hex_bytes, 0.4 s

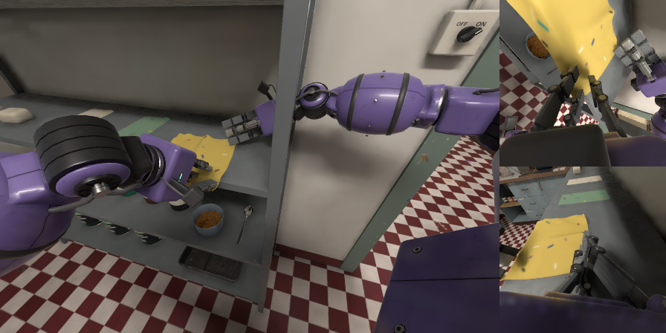R -57 273 506, -88 44 17, 33 31 89, 0. L -112 290 332, 25 69 68, 37 -71 59, 24. Camera 1232, 0 62 78, 100 0 0

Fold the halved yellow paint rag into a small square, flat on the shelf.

8008017FF800800800FFF9787306B061C7B17CBBC4
